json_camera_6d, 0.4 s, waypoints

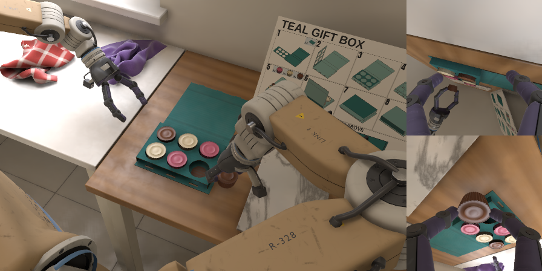R 54 86 765, -17 40 90, -92 25 -29, 44, tips 0 -31 146, 0 30 146. L -191 -74 924, 58 79 20, 35 -47 81, 93, tips 0 55 146, 0 -55 147. Base. Camera 710, 6 -65 -76
{"right": {"position": [0.054, 0.086, 0.765], "rotation": [0.341, 0.882, -0.325, -0.925, 0.252, -0.285], "gripper": 0.044, "thumb": [0.000, -0.031, 0.146], "index": [0.000, 0.030, 0.146]}, "left": {"position": [-0.191, -0.074, 0.924], "rotation": [-0.734, 0.403, 0.546, 0.350, -0.465, 0.813], "gripper": 0.093, "thumb": [0.000, 0.055, 0.146], "index": [0.000, -0.055, 0.147]}, "base": [0.000, 0.000, 0.000]}

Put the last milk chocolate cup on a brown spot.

{"right": {"position": [-0.004, 0.053, 0.800], "rotation": [0.338, 0.886, -0.317, -0.924, 0.248, -0.291], "gripper": 0.029, "thumb": [0.000, -0.025, 0.145], "index": [0.000, 0.021, 0.145]}, "left": {"position": [-0.192, -0.074, 0.924], "rotation": [-0.736, 0.404, 0.543, 0.347, -0.465, 0.815], "gripper": 0.094, "thumb": [0.000, 0.056, 0.147], "index": [0.000, -0.055, 0.147]}, "base": [0.000, 0.000, 0.000]}
